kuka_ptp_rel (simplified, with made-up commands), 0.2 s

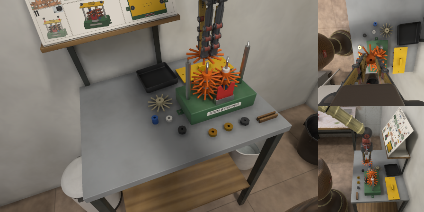R joints -6 11 21 99 1 50 -88, 568 57 279, 0 1 -100, 100 6 0, 29. Torso joints 255. Base. Camera 125 263 545, 70 -9 -71, -24 -97 -11

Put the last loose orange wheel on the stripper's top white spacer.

PTP_REL {A1 4.35, A2 2.11, A3 -0.53, A4 -2.61, A5 0.01, A6 1.01, A7 -4.35}
GRIP(20.2)
